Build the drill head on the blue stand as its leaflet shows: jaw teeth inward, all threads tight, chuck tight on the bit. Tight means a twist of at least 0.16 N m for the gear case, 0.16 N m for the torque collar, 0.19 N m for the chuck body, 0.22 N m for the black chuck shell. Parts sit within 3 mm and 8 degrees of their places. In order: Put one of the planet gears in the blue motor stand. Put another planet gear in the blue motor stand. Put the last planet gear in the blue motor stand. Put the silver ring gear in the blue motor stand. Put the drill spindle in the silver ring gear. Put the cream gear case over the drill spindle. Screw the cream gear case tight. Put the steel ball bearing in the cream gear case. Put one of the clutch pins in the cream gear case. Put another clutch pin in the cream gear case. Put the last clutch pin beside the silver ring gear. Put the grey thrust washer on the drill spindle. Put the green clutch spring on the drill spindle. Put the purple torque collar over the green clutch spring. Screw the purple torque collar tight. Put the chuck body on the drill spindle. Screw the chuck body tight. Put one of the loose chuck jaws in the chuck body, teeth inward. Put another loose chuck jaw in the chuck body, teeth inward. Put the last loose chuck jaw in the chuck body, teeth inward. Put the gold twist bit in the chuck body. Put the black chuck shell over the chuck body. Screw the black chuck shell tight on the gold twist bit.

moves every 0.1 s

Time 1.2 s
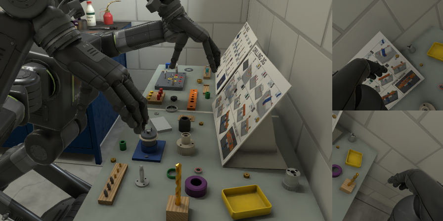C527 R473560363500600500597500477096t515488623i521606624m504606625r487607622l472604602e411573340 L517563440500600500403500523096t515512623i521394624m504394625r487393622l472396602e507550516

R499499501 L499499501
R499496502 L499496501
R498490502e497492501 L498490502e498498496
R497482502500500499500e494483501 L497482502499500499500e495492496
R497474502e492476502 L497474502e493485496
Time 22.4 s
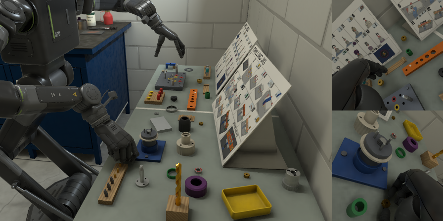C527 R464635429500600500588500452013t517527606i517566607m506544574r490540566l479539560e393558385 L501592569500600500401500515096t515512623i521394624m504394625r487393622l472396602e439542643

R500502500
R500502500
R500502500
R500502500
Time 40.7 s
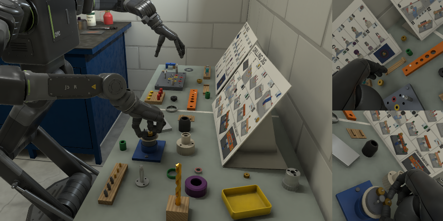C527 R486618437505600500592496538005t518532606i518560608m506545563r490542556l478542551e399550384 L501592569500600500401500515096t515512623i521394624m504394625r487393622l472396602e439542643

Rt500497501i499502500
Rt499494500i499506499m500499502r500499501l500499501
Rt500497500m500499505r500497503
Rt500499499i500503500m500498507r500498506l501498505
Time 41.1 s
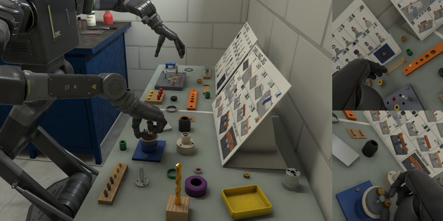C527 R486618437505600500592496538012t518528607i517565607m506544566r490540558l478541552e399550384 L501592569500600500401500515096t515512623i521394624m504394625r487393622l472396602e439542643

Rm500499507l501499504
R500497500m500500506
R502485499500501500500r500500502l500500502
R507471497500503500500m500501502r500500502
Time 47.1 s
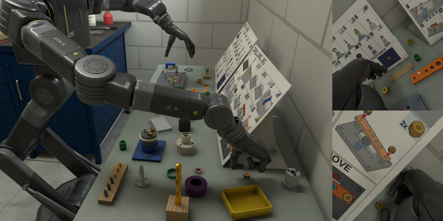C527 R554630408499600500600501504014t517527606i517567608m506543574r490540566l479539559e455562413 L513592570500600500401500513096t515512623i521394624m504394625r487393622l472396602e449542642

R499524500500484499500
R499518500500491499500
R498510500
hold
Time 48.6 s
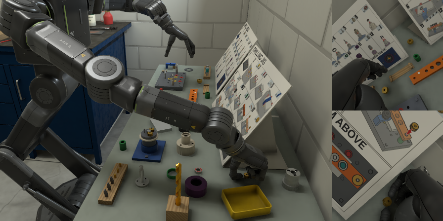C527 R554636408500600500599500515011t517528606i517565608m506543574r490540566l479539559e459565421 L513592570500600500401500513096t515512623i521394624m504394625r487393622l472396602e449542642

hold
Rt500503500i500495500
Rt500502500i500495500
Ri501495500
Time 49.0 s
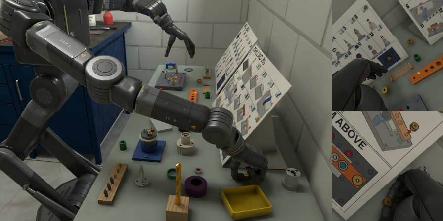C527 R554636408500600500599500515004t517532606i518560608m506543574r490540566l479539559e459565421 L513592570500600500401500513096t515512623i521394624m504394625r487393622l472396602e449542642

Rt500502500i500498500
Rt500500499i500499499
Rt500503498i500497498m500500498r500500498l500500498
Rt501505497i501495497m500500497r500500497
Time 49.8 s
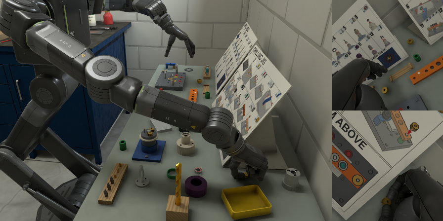C527 R554636408500600500599500515002t518533606i519558608m507543569r490540562l479539556e459565421 L513592570500600500401500513096t515512623i521394624m504394625r487393622l472396602e449542642

Ri500497499m500500497l500500498
Rm500501498r500501498l500501499
R499490500l500501499
R499476500
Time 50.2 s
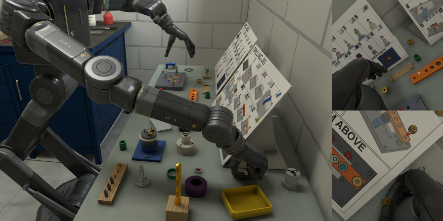C527 R554634408500600500599500515003t518533606i518558608m507544566r491541560l479540554e459565420 L513592570500600500401500513096t515512623i521394624m504394625r487393622l472396602e449542642

R499461499
R499453500e490480473
R498449500i501496498r499501500e492476476
R498448501t500502499r499501499
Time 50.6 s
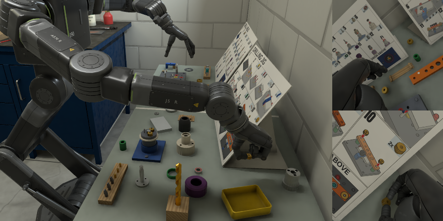C527 R554617408500600500599500515003t518533606i518558608m507544566r490541559l479541554e454558410 L513592570500600500401500513096t515512623i521394624m504394625r487393622l472396602e449542642

R499448500t500503498i501495497m500500499l500500499
R499448500i501496498m500500498r500501498l500501498
R500447500t499501499i500497499m500500499r500501499l500500499
R499448500m500500501
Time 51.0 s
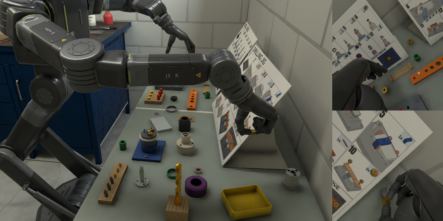C527 R554597408500600500599500515003t518534606i518558608m507544565r490542558l478541552e453550405 L513592570500600500401500513096t515512623i521394624m504394625r487393622l472396602e449542642

R499449500r500500501l500499501
R499449500t500501499
R499453500
R499460501e504480501
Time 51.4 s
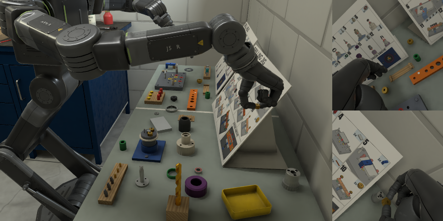C527 R554579408500600500599500515003t518533606i518558608m507544566r490542559l478540553e453542404 L513592570500600500401500513096t515512623i521394624m504394625r487393622l472396602e449542642

R499472500e503484501
R499485500
hold
hold
hold
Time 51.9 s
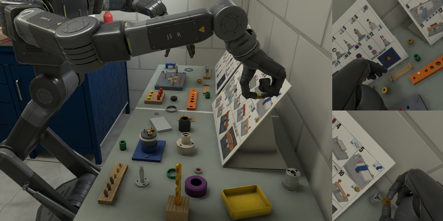C527 R554574408500600500599500515003t518533606i518558608m507544566r490542559l478540553e454538404 L513592570500600500401500513096t515512623i521394624m504394625r487393622l472396602e449542642

B499500500
B490500500
B476499500
B465499500
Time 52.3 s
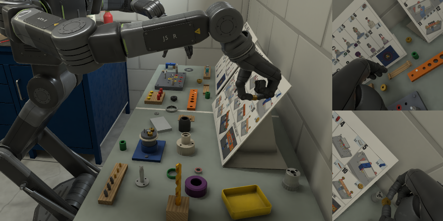C527 R550575409499600500599500515003t518533606i518558608m507544566r490542559l478540553e450538404 L508593570499600500401499513096t515512623i521394624m504394625r487393622l472396602e445542643

B465499500
B477499499
hold
hold
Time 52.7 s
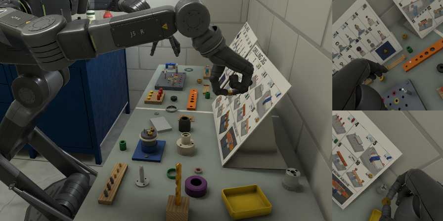C527 R538573409501600500599499514003t518533606i518558608m507544566r490542559l478540553e439538405 L497591571501600500401501513096t515512623i521394624m504394625r487393622l472396602e435542643

hold
R502500500
hold
hold
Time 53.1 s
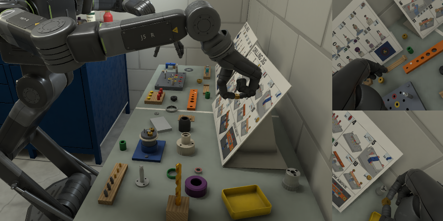C527 R541574409500600500599500515003t518533606i518558608m507544566r490542559l478540553e440538405 L500592571500600500401500513096t515512623i521394624m504394625r487393622l472396602e436542643

hold
hold
hold
hold
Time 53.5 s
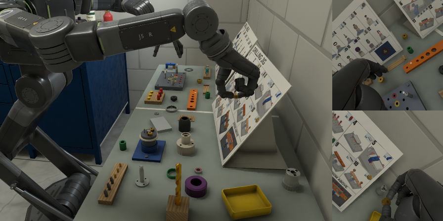C527 R541574409500600500599500515003t518533606i518558608m507544566r490542559l478540553e440538405 L500592571500600500401500513096t515512623i521394624m504394625r487393622l472396602e435542643

R497500501500499500500
R485504507500495500500
R472512514500489499500t500501500i501496498m500500501r500500501l501500501
R459520520500481499500
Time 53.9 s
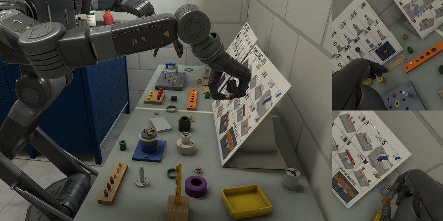C527 R534577413501600500597499524003t518533606i518558608m507544567r490542559l478540554e436540402 L499592571500600500401500513096t515512623i521394624m504394625r487393622l472396602e435542643

R451526525500473499500i501495497
R446528528500467499500t501502499m500500499r500500499l500501499
R445528529500464499500t501503498i501495497m500500498r500501498
R445528529501463499500t500504498m500500497r500501497l500501498e471512485
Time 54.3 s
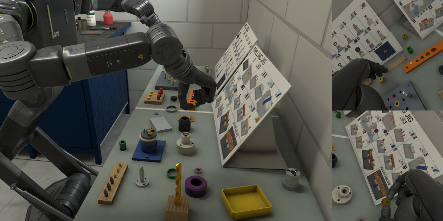C527 R515588423503600499579498561003t518533606i519558607m507544566r490542558l478541553e422548392 L499592571500600500401500513096t515512623i521394624m504394625r487393622l472396602e435542643

R445529530501462500500t500505498i501494497l500501498
R444529530501462500500t500505498m500501498
R446529529501463499500r500500499
R446531528502465499500
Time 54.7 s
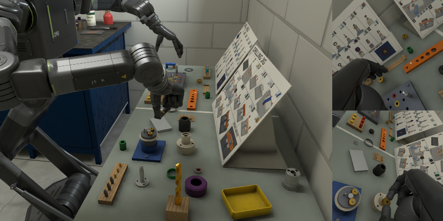C527 R494600435504600501540497591003t518533606i518558607m507545563r490543557l478542551e413552389 L499592571500600500401500513096t515512623i521394624m504394625r487393622l472396602e436542643

R452532525502470500500
R464532519501478500500
R478529512500485500500
R490518506t500504498i501495497
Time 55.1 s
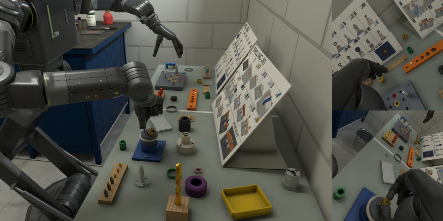C527 R481611441504600503514496599003t518533606i518558607m507545563r490543556l478542551e408557388 L499592571500600500401500513096t515512623i521394624m504394625r487393622l472396602e436542643

Rt500502499i500497498
Rt500501499m500499501r500500501l501499501
Rm500499502r500499502l501499502
Rm500499503
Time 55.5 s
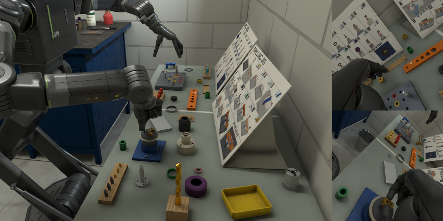C527 R481612441503600503514496599003t518533606i518558607m507544565r490542558l479541553e408558389 L499592571500600500401500513096t515512623i521394624m504394625r487393622l472396602e436542643

R500500500500500501500
R501503500
R501504500
R501504501500499501500e504498501
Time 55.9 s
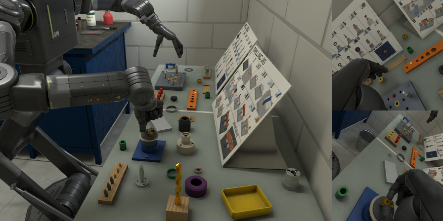C527 R482614441502600503514496599002t518533606i518558607m507544566r490542559l479541553e409558389 L499592571500600500401500513096t515512623i521394624m504394625r487393622l472396602e436542643

R501503501e504498501
R501502501500500501500
R500503500
hold
